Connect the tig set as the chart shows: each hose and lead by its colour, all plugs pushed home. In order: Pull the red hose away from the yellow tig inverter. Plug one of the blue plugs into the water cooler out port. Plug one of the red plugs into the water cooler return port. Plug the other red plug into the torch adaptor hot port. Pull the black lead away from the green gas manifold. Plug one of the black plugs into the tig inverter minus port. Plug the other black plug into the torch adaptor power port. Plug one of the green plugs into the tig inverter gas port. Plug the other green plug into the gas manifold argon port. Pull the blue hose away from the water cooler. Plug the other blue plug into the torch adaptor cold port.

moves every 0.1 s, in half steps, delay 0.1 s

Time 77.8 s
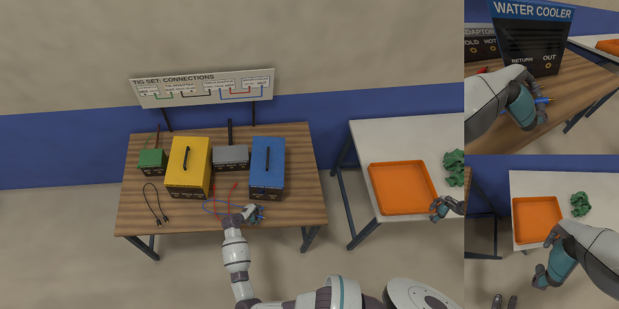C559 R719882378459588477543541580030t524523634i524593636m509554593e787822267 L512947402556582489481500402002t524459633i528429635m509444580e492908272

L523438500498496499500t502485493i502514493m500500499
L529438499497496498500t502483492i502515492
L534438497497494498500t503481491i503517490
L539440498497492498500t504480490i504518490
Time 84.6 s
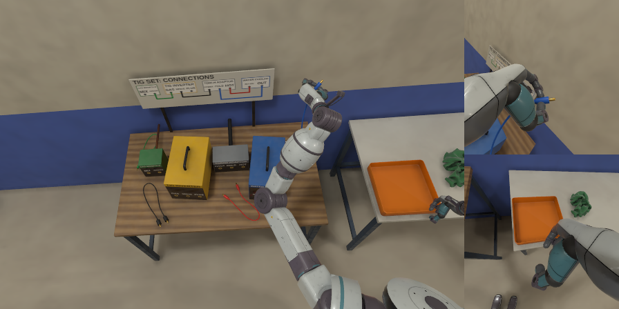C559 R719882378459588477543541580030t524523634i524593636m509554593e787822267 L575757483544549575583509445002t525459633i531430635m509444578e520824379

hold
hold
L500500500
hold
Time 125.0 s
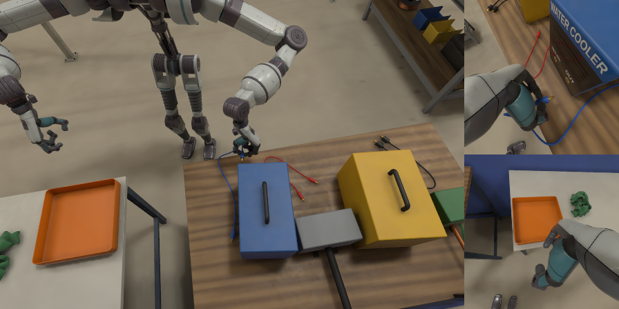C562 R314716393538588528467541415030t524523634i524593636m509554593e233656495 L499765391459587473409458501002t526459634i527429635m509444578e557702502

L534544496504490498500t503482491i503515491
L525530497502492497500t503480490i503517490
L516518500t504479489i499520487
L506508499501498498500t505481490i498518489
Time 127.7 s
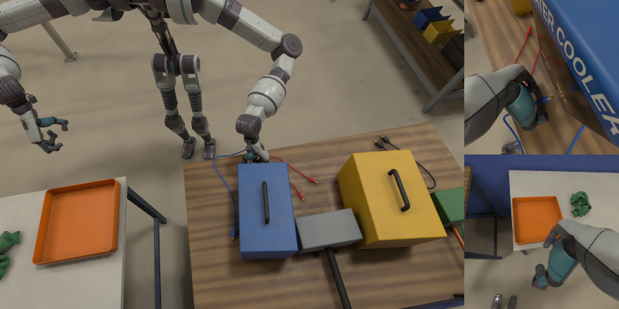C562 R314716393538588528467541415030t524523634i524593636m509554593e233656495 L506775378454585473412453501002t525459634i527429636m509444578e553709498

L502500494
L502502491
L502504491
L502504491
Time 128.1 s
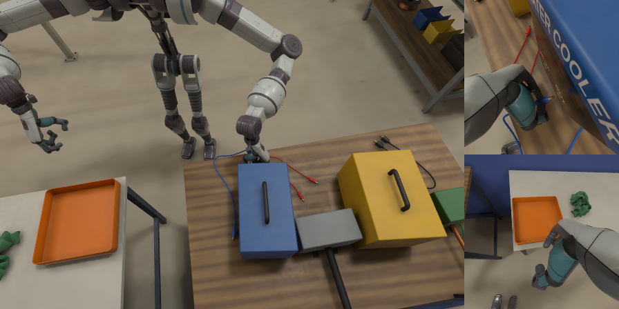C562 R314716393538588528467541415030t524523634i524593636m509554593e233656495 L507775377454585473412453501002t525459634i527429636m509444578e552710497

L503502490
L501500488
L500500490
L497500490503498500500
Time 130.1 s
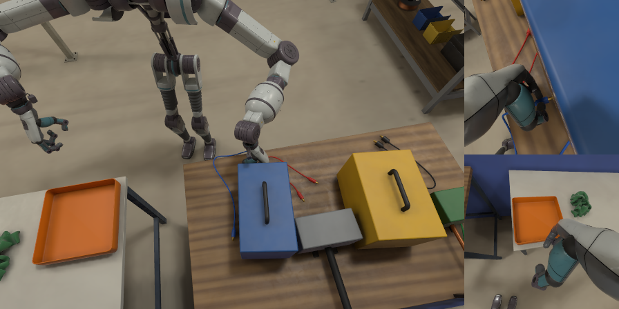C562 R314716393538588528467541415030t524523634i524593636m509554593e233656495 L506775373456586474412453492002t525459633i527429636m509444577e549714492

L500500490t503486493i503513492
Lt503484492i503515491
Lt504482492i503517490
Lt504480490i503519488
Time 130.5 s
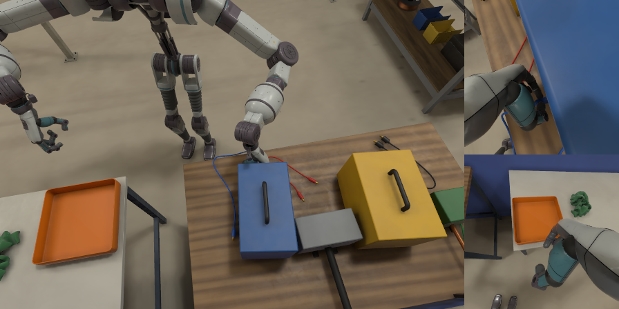C562 R314716393538588528467541415030t524523634i524593636m509554593e233656495 L506775372456586474412453492002t524458633i527429636m509444578e548714491

hold
hold
hold
L501502496
L501502493
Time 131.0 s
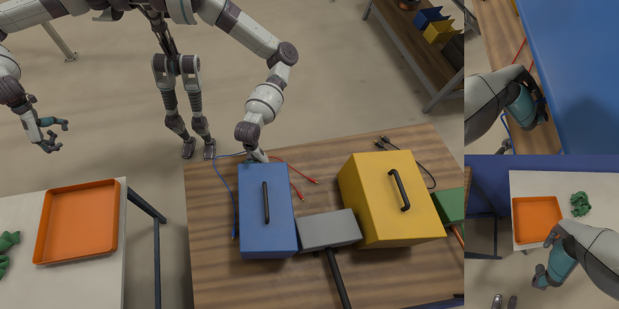C562 R314716393538588528467541415030t524523634i524593636m509554593e233656495 L506775372456586474412453492001t525458633i527429636m509444578e548714490

L500500490
L500500487
L501500486
L502500484
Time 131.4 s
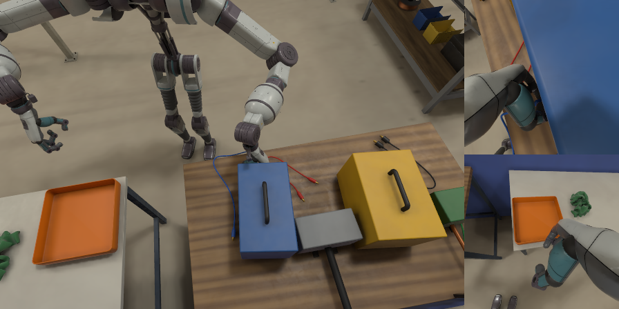C562 R314716393538588528467541415030t524523634i524593636m509554593e233656495 L506775371456586474412453492001t524458633i527429636m509444578e547715490

L501500483
L499502482
hold
Lt503480490
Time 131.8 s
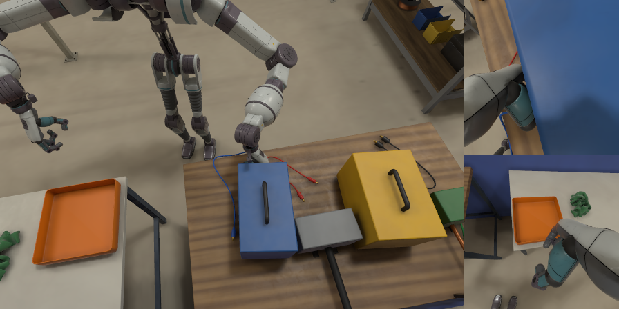C562 R314716393538588528467541415030t524523634i524593636m509554593e233656495 L506775370456586474412453492001t523458633i527429636m509444578e547715488

hold
L500500487
hold
L501500493
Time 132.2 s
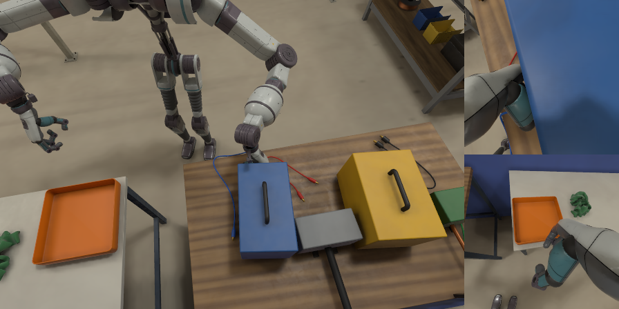C562 R314716393538588528467541415030t524523634i524593636m509554593e233656495 L506775369456586474412453492001t522458633i527429636m509444578e546715488

L501500496
L500500500
L499500504
hold
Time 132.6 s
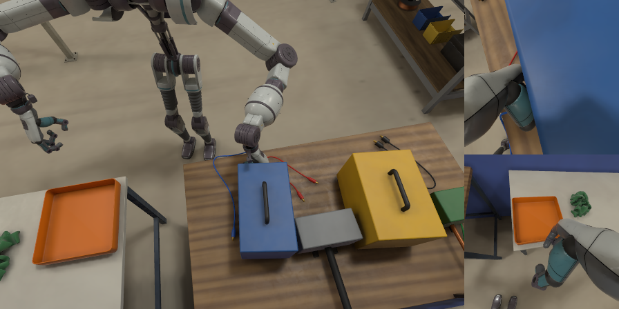C562 R314716393538588528467541415030t524523634i524593636m509554593e233656495 L506775369456586474412453492001t522458633i527429636m509444578e547715489

hold
Lt504481490
hold
Lt503483492i503517490
Lt501493497i501508496
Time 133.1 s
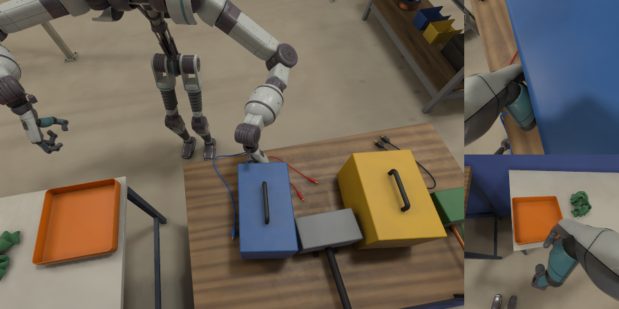C562 R314716393538588528467541415030t524523634i524593636m509554593e233656495 L506775370456586474412453492001t523458633i527429636m509444578e547715489

Lt499500500i499500500
Lt499501500i498499500
hold
Lt500501500i500499500
Lt500502500i499498500
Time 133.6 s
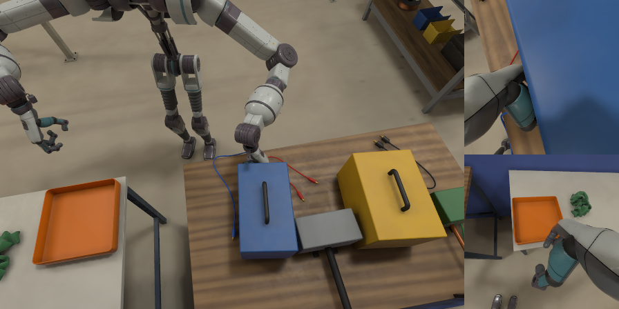C562 R314716393538588528467541415030t524523634i524593636m509554593e233656495 L506775370456586474412453492004t523460633i527427636m509444578e547715489

Lt500506500i499493499m500501503
Lt501510501i498489498m500502508
Lt501506500i499493499m500502509
Lt501501500m500501509
Lt500497499i500501500m500500507
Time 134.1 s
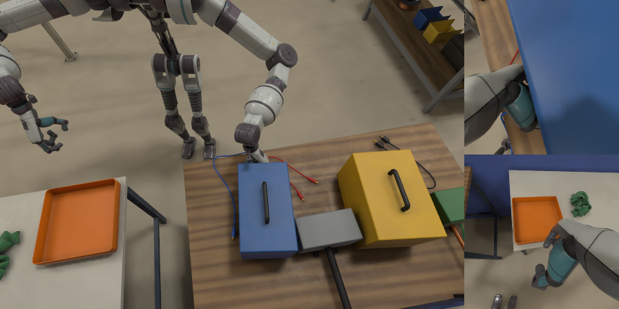C562 R314716393538588528467541415030t524523634i524593636m509554593e233656495 L506775370456586474412453492015t523467634i526418635m509446584e547715489

Lt500498500
hold
hold
Rt500503500i500498499 L512476514
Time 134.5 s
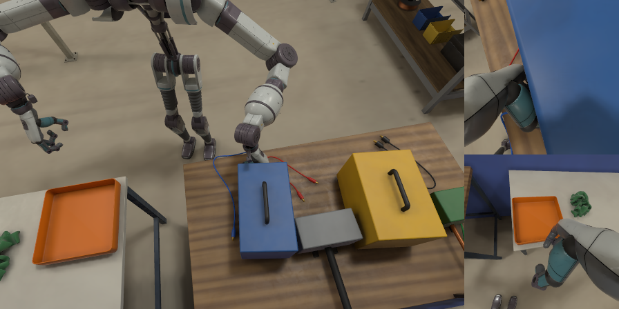C562 R314716393538588528467541415030t524523634i524593636m509554593e233656495 L506775370456586474412453492013t524466633i526418635m509446592e547715489

R502502497498502499500t500507500i501494499 L516454531500502500500
R520512488494508498500t500510499i501491499 L495444539500514500500m500500501
R538524474488516496500t500503499i500499499 L461452540500528500500e529458518
R550534463484520495500t501507498i501494498m500500498 L434466529500536500500e518472504
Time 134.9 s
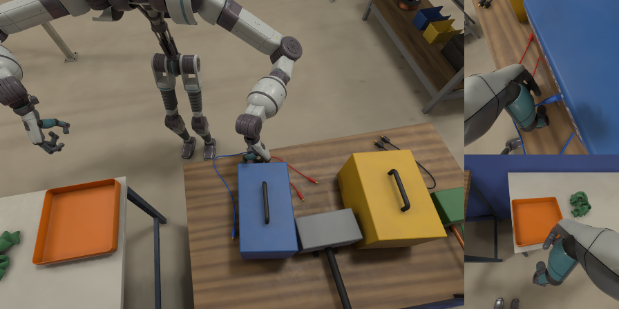C562 R317718391540588524464539415019t524531633i525586635m509554593e234657494 L506766376455586477412453498013t524466633i526418635m509446593e552709493

R552538457484522495500t500498500i500497500m500500501 L421478519500538500500
R553540458484524495500t500501501m500500501 L415486514500538500500
R553534458481524495500t500501501i500499501 L413484510499540502500
R551530461481522498500 L414478509499540502500
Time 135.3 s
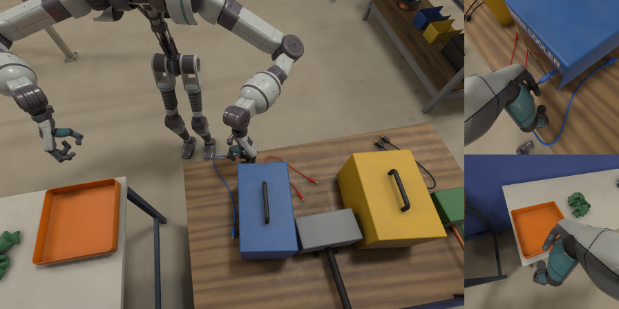C562 R328725381546589507452531418017t524532633i526583635m509554593e237662487 L489762381451587489414454522013t524466633i526418635m509446593e553706492

R547530463482520501500t500504498i501494498m500500499 L415474507500538500500
R543526465485520503500t501510496i502488495m500499496e527524455 L418468501501538498500
R537522466486520504500t500499500i500500501m499500500e529522454 L419462493501538498500
R532514466487518507500t499497502m500500501e529520454 L421450487500540500500
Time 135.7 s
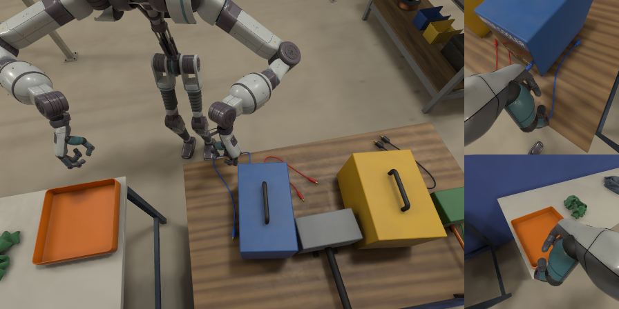C562 R336730374545589492441523422008t525537632i527577633m509554592e242669479 L474757383451587502422455543013t524466633i526418635m509446593e549710485

R528514471490516510500i499507503 L426442485501540498500
R529510472491518508500 L431434481498538499500
R533512475491520505500 L436430481497538500500
R540522478492522504500 L444432481498538503500
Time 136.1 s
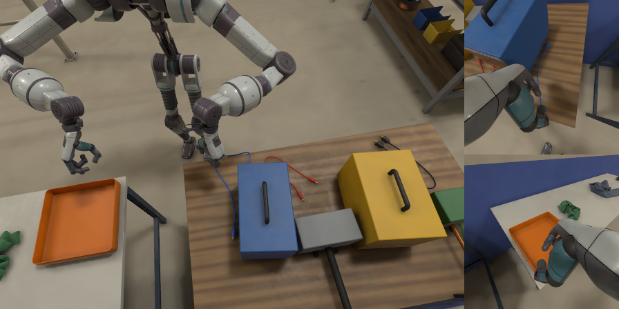C562 R343733366538590478430513430013t524534633i526582635m509554592e248673469 L456743380455588516439457566013t524466633i526418635m509446593e542711472

R546524477490524503500 L449428480496538505500
R551528477487526500500e554536448 L456428481498538506500
R554530479487526497500e557540450 L464430482498536509500
R552530482488524496500e557542456 L470436484498532509500
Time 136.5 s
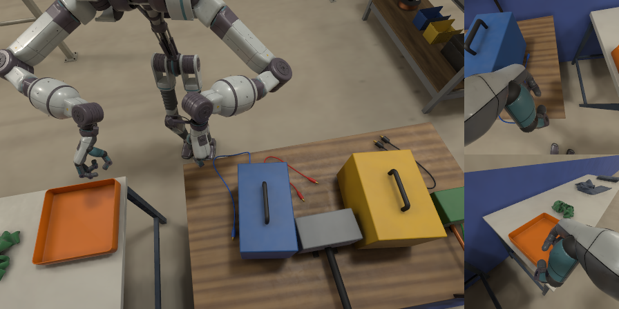C562 R352738361533588465418508443013t524534634i526582635m509554592e258680458 L446728376459587527461457581013t524466633i526418635m509446593e537710460

R545526485490522497500e554540464 L474444485498528509500
R537520488490518500500e545530472 L480452487497522508500
R527516491493512499500e534522479 L483466492498516506500
R515510497496506499500 L492482497500510503500
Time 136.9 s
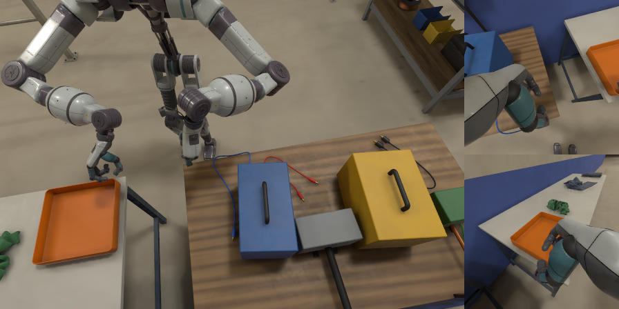C562 R361743357529584454411506455013t524534634i526582635m509554592e269688451 L441717374461586533479457588013t524466633i526418635m509446593e533707453

hold
R500498500 L500498500
hold
hold
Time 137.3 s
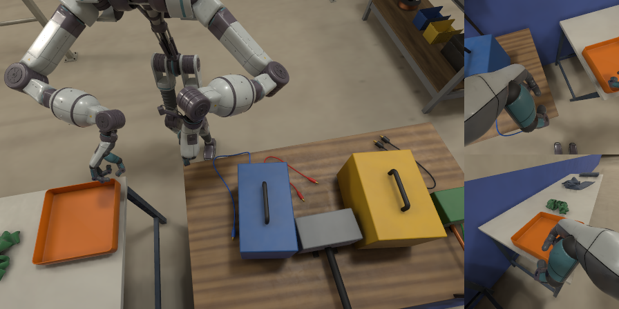C562 R362743357528583453410506456013t524534634i526582635m509554592e271689449 L440715373461585535482456588013t524466633i526418635m509446593e532706451

hold
hold
B499502500
B499504500
B498506500
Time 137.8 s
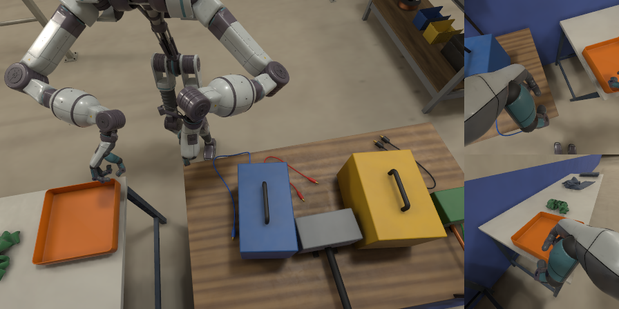C562 R362744357528583453410506456013t524534634i526582635m509554592e272689449 L440715373461585535482456588013t524466633i526418635m509446593e532706451

B498507500
B497509500
B496511500
B495513500
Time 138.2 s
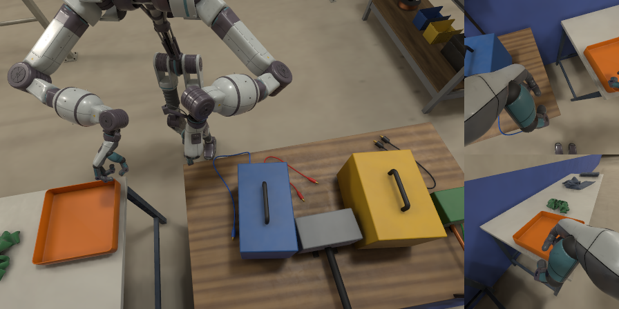C562 R365743357528583453410506456013t524534634i526582635m509554592e275689450 L443715374461585534482456588013t524466633i526418635m509446593e535706452

B495515500
B495517499
B494519499
B494520500
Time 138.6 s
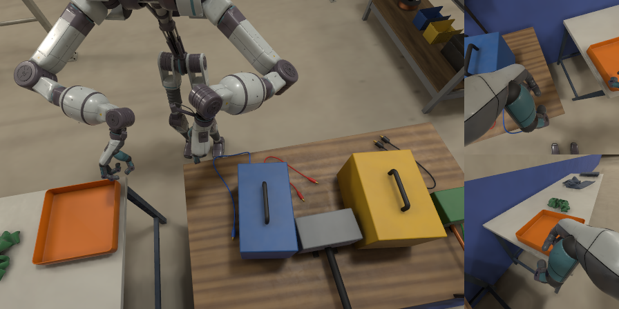C562 R373743359528583453410506456013t524534634i526582635m509554592e281689451 L451715375461585534482456588013t524466633i526418635m509446593e542706453

B493521500
B492523500
B492525499
B492527499
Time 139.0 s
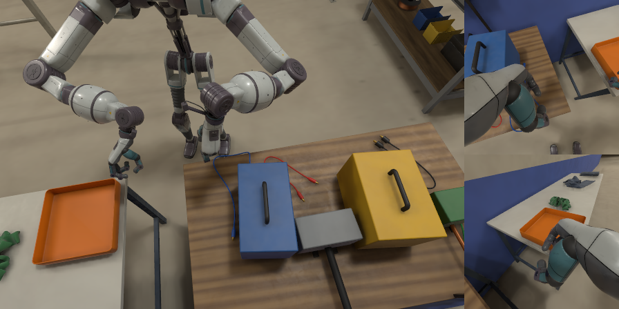C562 R381743360528583453410506456013t524534634i526582635m509554592e290689453 L459715377461585535482456588013t524466633i526418635m509446593e551706454

B491528499
B490530500
B490531500
B490532499
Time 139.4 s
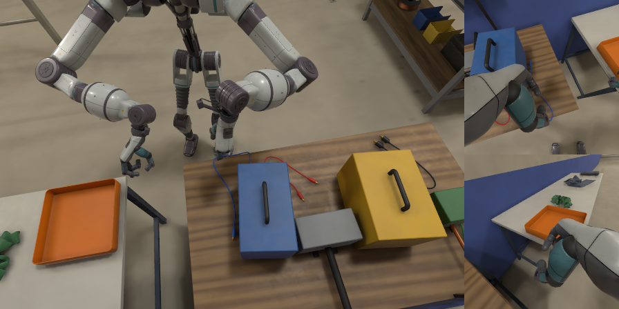C562 R394744363528583453410506456013t524534634i526582635m509554592e302689455 L472715379461585535482456588013t524466633i526418635m509446593e563706456

B489533499
B489534499
B488536500
B488537499
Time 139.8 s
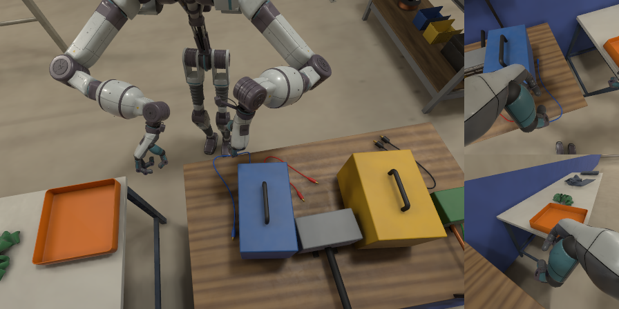C562 R409743365528583453410506457013t524534634i526582635m509554592e317689458 L487715381461585535482456588013t524466633i526418635m509446593e577706458

B488538499
B488538499
B487539500
B487539499
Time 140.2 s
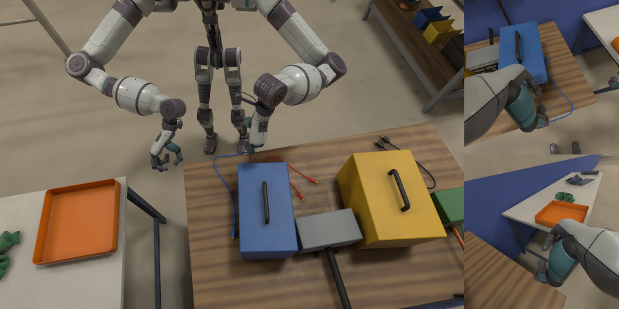C562 R425743368528583452410506457013t524534634i526582635m509554592e333689461 L503715384461585535483456588013t524466633i526418635m509446593e593706461

B487540499
B487541499
B487542500
B487542499
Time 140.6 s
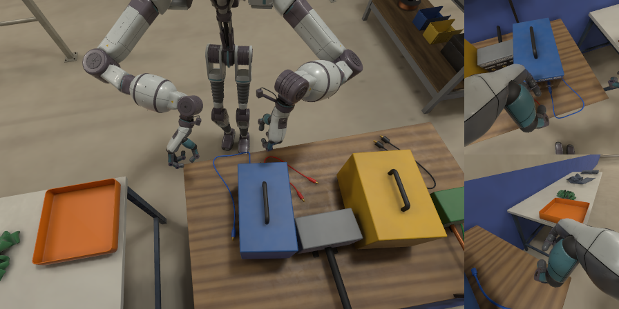C562 R442743371528583452410506457013t524534634i526582635m509554592e350689464 L520715387461585535483456588013t524466633i526418635m509446593e611706463

B486542499
B486542499
B486542499
B486542499
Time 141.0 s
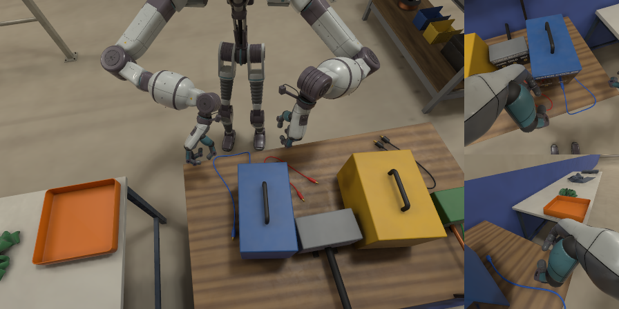C562 R460743374528583452410506457013t524534634i526582635m509554592e369689467 L539715390461585535483456588013t524466633i526418635m509446593e629706466

B486542499
B487542500
B487542499
B487542499
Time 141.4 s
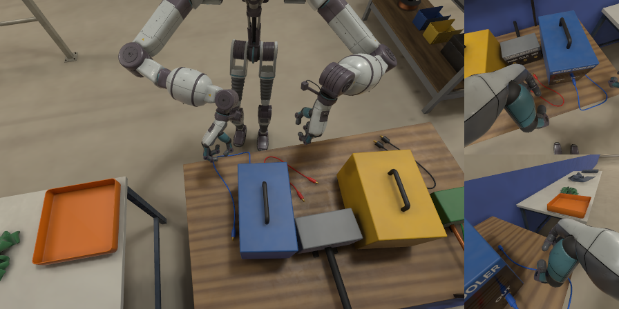C562 R479743377528583452410506457013t524534634i526582635m509554592e387689471 L557715393461585535483456588013t524466633i526418635m509446593e647706469

B487541499
B487540500
B487539499
B487539499
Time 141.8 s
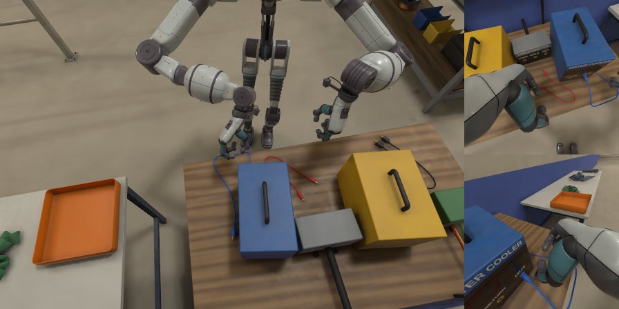C562 R496743380528583452410506458013t524534634i526582635m509554592e405689474 L574715395461585535483456588013t524466633i526418635m509446593e665706471

B487539499
B488538500
B488536499
B489535499
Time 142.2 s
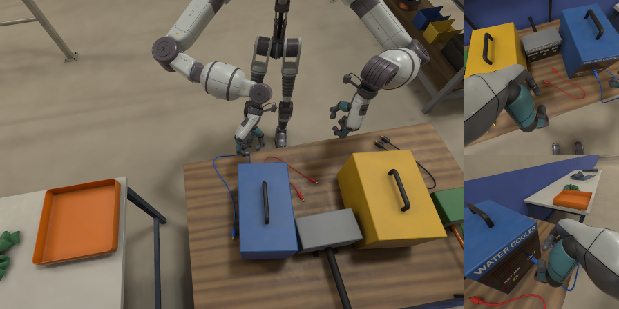C562 R513743383527583452409506458013t524534634i526582635m509554592e422689477 L591715398461585535484456588013t524466633i526418635m509446593e682706473

B489534499
B489534500
B489532500
B490531499
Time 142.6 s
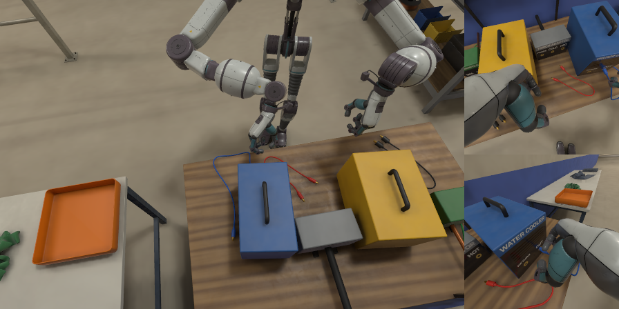C562 R525743385527583452409506458013t524534634i526582635m509554592e437689479 L604715400462585535484456588013t524466633i526418635m509446593e697706476

B491529499
B491528499
B491527500
B492525500
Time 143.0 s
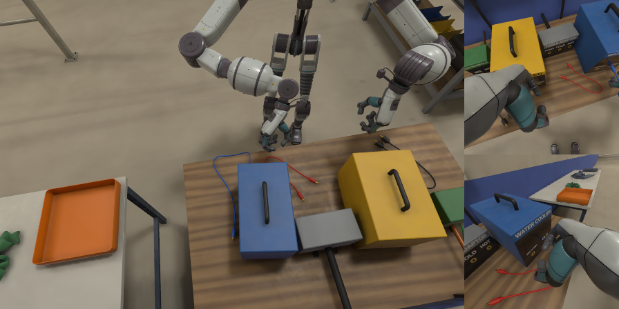C562 R540743387527583452409506458013t524534634i526582635m509554592e450689482 L618715402462585535484456588013t524466633i526418635m509446593e710706477

B493523500
B493522499
B493520499
B494518499
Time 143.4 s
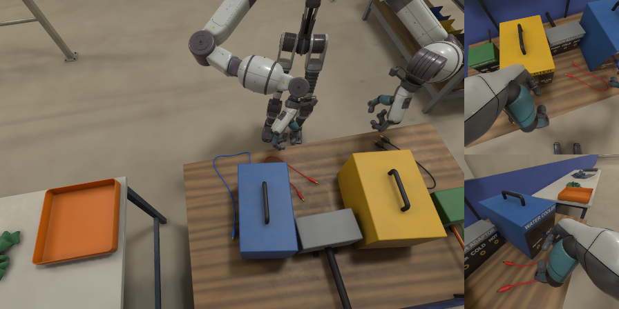C562 R550743389527583452409506458013t524534634i526582635m509554592e460689483 L628715403462585535484456588013t524466633i526418635m509446593e721706479

B495517500
B495515500
B496513500
B496511500
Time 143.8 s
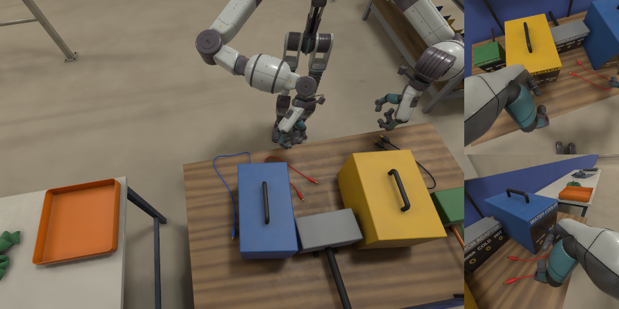C562 R557743390527583452409506459013t524534634i526582635m509554592e467689485 L635715404462585535484456588013t524466633i526418635m509446593e728706480

B497509500
B498507500
B498506500
hold
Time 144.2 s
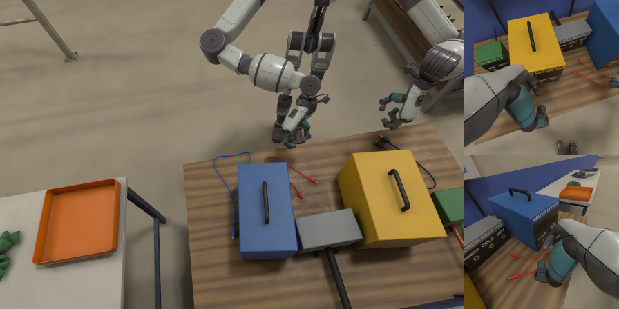C562 R560743391527583452409506459013t524534634i526582635m509554592e472689485 L639715405462585535484456588013t524466633i526418635m509446593e732706480

B499502500
hold
hold
hold
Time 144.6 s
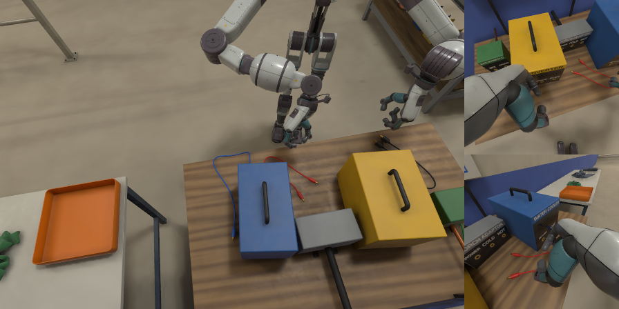C562 R561743391527583452409506459013t524534634i526582635m509554592e473689485 L639715405462585535484456588013t524466633i526418635m509446593e733706481

hold
L500500500
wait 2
R508516481503504502500
R517534460508506506500
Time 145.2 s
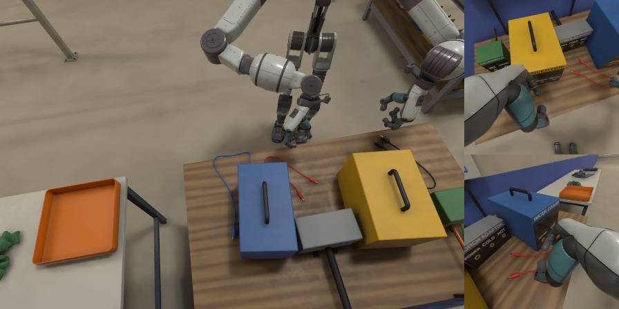C562 R561744390527584452409506459013t524534634i526582635m509554592e473689485 L639715405462585535484456588013t524466633i526418635m509446593e733706480

R526550441511510509500
R529556431513512510500e583514443
R527556427515512510500e589510442
R523550429515512510500e589508448
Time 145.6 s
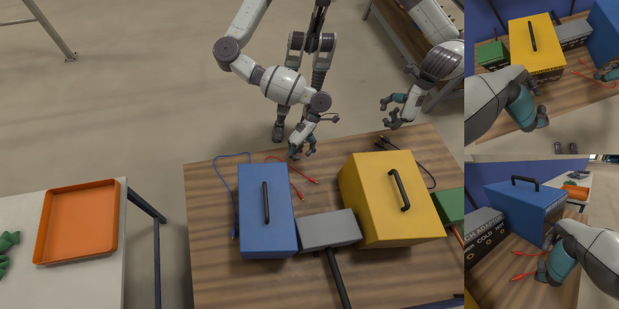C562 R566755378519589458406503466013t524534634i526582635m509554592e486693477 L639715405462585536484456588013t524466633i526418635m509446593e733706480

R515542438512510507500e581506459
R512532449509508507500
R507522462508506506500
R505518474505504504500
